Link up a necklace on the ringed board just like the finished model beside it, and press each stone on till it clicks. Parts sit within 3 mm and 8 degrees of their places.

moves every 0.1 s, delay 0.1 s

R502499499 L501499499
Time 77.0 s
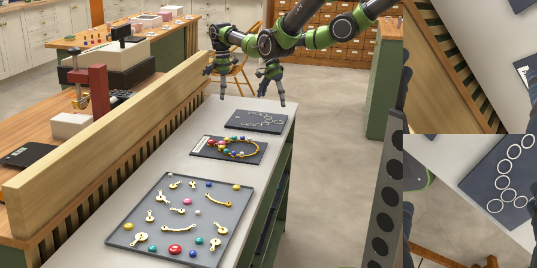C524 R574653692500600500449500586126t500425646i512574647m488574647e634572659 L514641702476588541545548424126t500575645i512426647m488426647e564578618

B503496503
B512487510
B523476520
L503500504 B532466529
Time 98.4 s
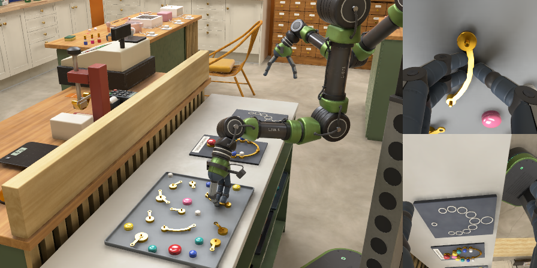C524 R597652778492597475595500468126t500425646i512574647m488574647e660612712 L515690551500600499449500414004t500511645i512490647m488490647e607638587

L501496499i500509496m500509496
L501491500i500510496m500510496
L501484500t500494498i500506498m500506498
L501481500t500493497i500506498m500506498
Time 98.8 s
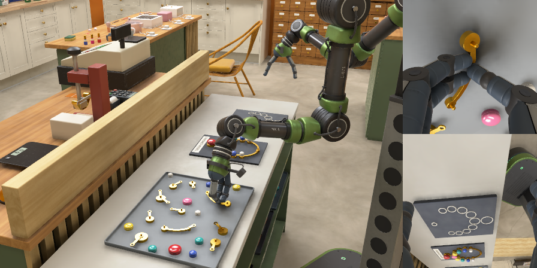C524 R597652778492597475595500468126t500425646i512574647m488574647e660612712 L515687551500600499449500414000t500506643i512494645m488494645e607638587

L501483499t500492496m500506498
L502489499501499500500t500491496i500506498m500507498
hold
Lm500507497
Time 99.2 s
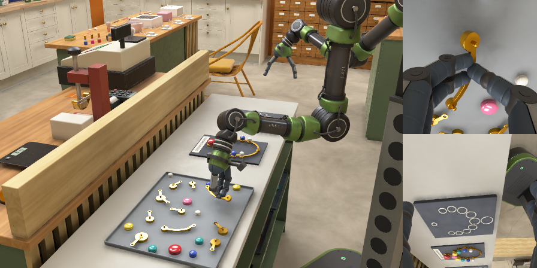C524 R597652778492597475595500468126t500425646i512574647m488574647e660612712 L515683551500600500450500414000t500506644i512495645m488494646e607638587

hold
hold
L500500500
L500502500
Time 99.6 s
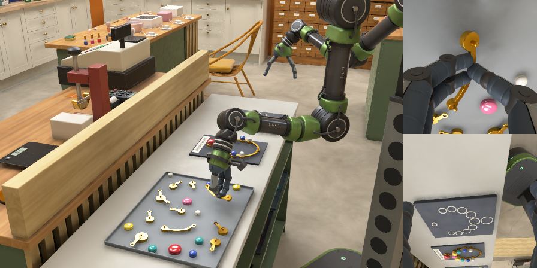C524 R597652778492597475595500468126t500425646i512574647m488574647e660612712 L515683551500600500450500414000t500506644i512495645m488495645e607638587

L500505500
L500507500
L501507500
L501507500
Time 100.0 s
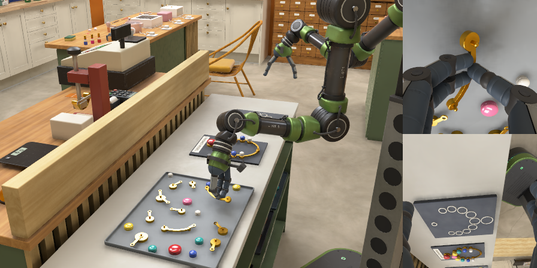C524 R597652778492597475595500468126t500425646i512574647m488574647e660612712 L515685551500600500450500414000t500506644i512495645m488495645e607638587

L501506500
L501506499
L501505499t500490495m500505498
L501504499
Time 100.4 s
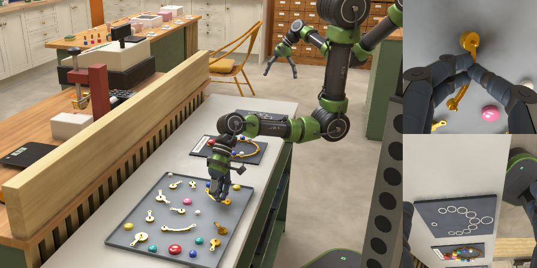C524 R597652778492597475595500468126t500425646i512574647m488574647e660612712 L515687551500600500450500414000t500506644i512495645m488495645e607638587

L500502499
L500501499
L500501499
hold
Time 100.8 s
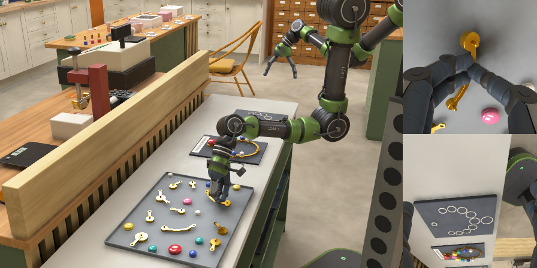C524 R597652778492597475595500468126t500425646i512574647m488574647e660612712 L515688551500600500450500414000t500506644i512495645m488495645e607638587

L501501499
L501501500
hold
L501501500
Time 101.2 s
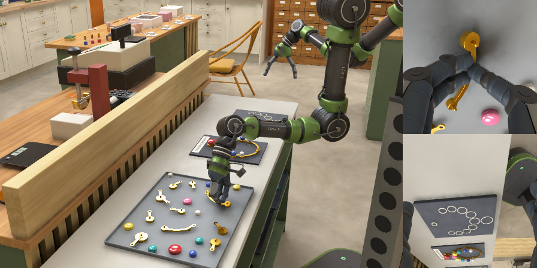C524 R597652778492597475595500468126t500425646i512574647m488574647e660612712 L515689551500600500450500414000t500506644i512495645m488495645e607638587

L501501499
hold
L501501499
hold
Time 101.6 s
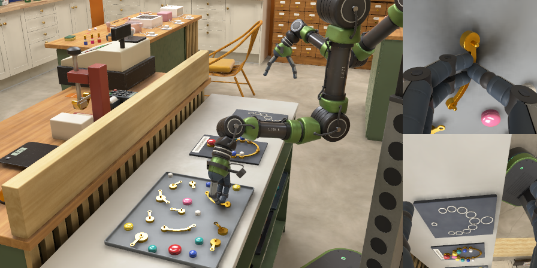C524 R597652778492597475595500468126t500425646i512574647m488574647e660612712 L515689551500600500450500414000t500506644i512495645m488494645e607638587

L501501500
L501501500
hold
L501499499
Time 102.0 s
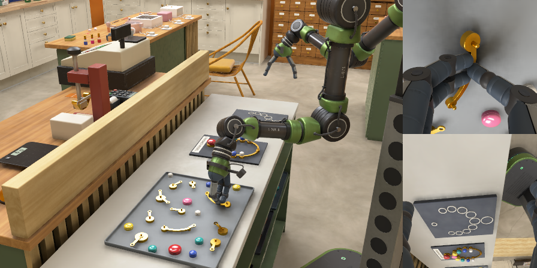C524 R597652778492597475595500468126t500425646i512574647m488574647e660612712 L515689551500600500450500414000t500506644i512495645m488494646e607638587

hold
hold
hold
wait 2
L500500499t500491495i500504498
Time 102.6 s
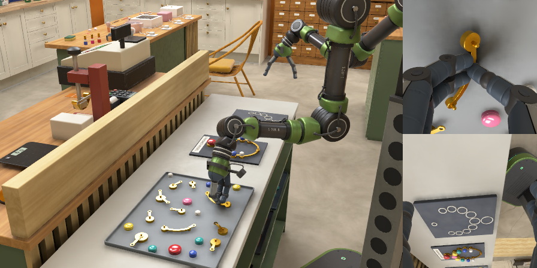C524 R597652778492597475595500468126t500425646i512574647m488574647e660612712 L515689551500600500450500414000t500506644i512495645m488494646e607638587

Lt500496498i500502499m500502499
Lt500501500i500499500m500499500
Lt500502500i500498500m500498500
Lt500503500i500498500m500498500
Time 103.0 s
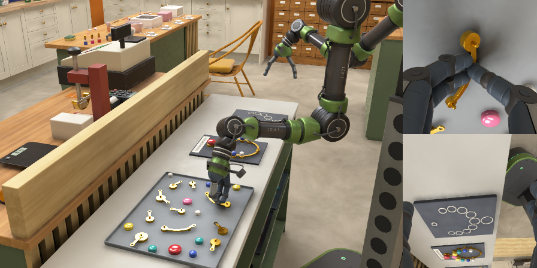C524 R597652778492597475595500468126t500425646i512574647m488574647e660612712 L515689551500600500450500414000t500506644i512494645m488493646e607638587

Li500498500m500498500
Lt500503500i500498500m500498500
Lt500505501i500495501m500495501
Lt500505502i500495501
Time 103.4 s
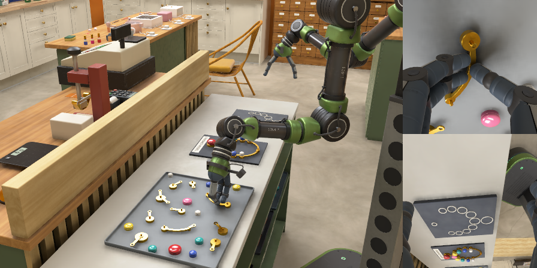C524 R597652778492597475595500468126t500425646i512574647m488574647e660612712 L515689551500600500450500414002t500510644i512491646m488490646e607638587

Lt500505502i500495501
Lt500504501i500496501m500497500
Lt500511500i500489500m500489500
Lt500513500i500487500m500487500
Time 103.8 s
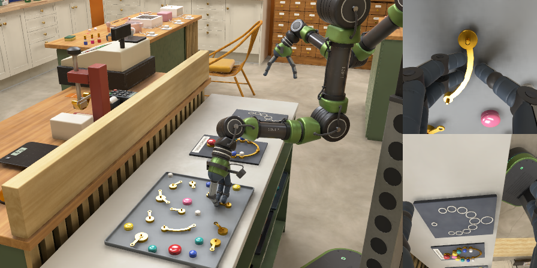C524 R597652778492597475595500468126t500425646i512574647m488574647e660612712 L515689551500600500450500414018t500519646i512483647m488483647e607638587

hold
hold
hold
hold
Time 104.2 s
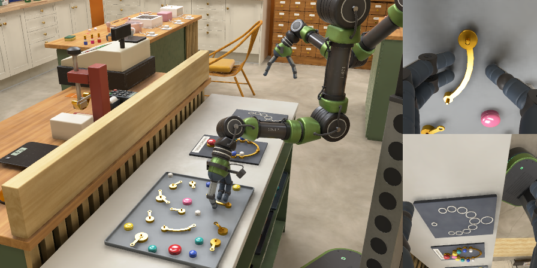C524 R597652778492597475595500468126t500425646i512574647m488574647e660612712 L515689551500600500450500414036t500527646i512474646m488474647e607638587

hold
L505499498
L509498496
L513498493
L515498492
